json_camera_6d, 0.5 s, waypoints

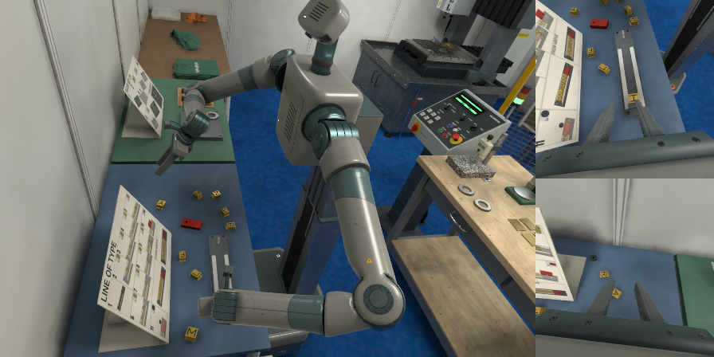R -416 -42 1299, -66 60 44, -14 -68 72, 46. L -150 383 1028, -22 32 92, 97 -2 24, 46. Camera 1910, 14 -75 -64
{"right": {"position": [-0.416, -0.042, 1.299], "rotation": [-0.735, -0.410, -0.539, -0.144, -0.683, 0.716], "gripper": 0.046}, "left": {"position": [-0.150, 0.383, 1.028], "rotation": [-0.091, -0.947, 0.309, 0.972, -0.017, 0.236], "gripper": 0.046}}

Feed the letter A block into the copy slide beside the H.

{"right": {"position": [-0.438, 0.079, 1.382], "rotation": [-0.791, -0.563, -0.239, 0.204, -0.611, 0.765], "gripper": 0.046}, "left": {"position": [-0.150, 0.382, 1.028], "rotation": [-0.091, -0.947, 0.309, 0.972, -0.017, 0.236], "gripper": 0.046}}
